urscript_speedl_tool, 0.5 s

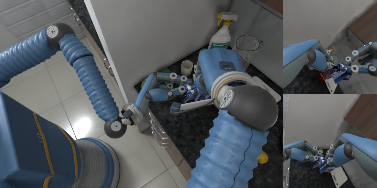R 155 531 322, 3 98 21, 15 -21 97, 0, tips 27 61 199, 42 82 200, 13 83 200, -18 69 90. L 114 612 361, 99 11 6, 6 0 -100, 0, tips 28 -68 199, 43 -86 201, 10 -82 200, -19 -69 90. Camera 865, -9 87 48, 99 10 0

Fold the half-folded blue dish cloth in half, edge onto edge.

speedl(in_tool([-0.002, 0.002, -0.011, 0.00, 0.00, 0.00]), a=5) # right
rq_move(255) # right
set_thumb([0.000, 0.000, 0.000]) # right
set_index([0.000, 0.000, 0.000]) # right
set_middle([0.000, 0.000, 0.000]) # right
set_ring([0.000, 0.000, 0.000]) # right
speedl(in_tool([0.016, -0.001, -0.001, 0.00, 0.00, 0.00]), a=5) # left
rq_move(255) # left
set_thumb([0.000, 0.000, 0.000]) # left
set_index([0.000, 0.000, 0.000]) # left
set_middle([0.000, 0.000, 0.000]) # left
set_ring([0.000, 0.000, 0.000]) # left
